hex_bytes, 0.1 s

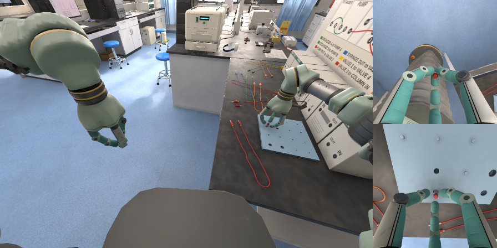R 413 473 481, 0 100 0, -69 0 -73, 23, tips 0 -20 146, 17 10 146, -17 10 146. L -192 307 235, 0 100 0, 17 0 99, 5, tips 0 11 146, 8 -5 147, -9 -5 146. Base. Head 3 45. Camera 1334, 0 71 70, 100 0 0

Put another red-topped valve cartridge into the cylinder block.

7FE800820800800800D56800800800800800800800800800800800800800800800FFF800800800800800800800800800800800800800800
